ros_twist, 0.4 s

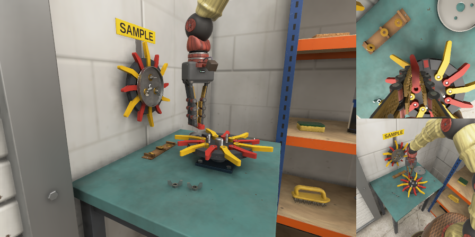R 615 -211 129, 0 1 -100, -67 -75 -1, 16. Base. Camera 430 372 260, 39 -90 -21, -92 -39 0

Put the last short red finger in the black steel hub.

twist: {linear: {x: -0.023, y: -0.059, z: -0.058}, angular: {x: 0.01, y: -0.01, z: 0.22}}
gripper: {position: 0.010}
cmd_vel: {linear: {x: 0.000, y: 0.000}, angular: {z: 0.000}}
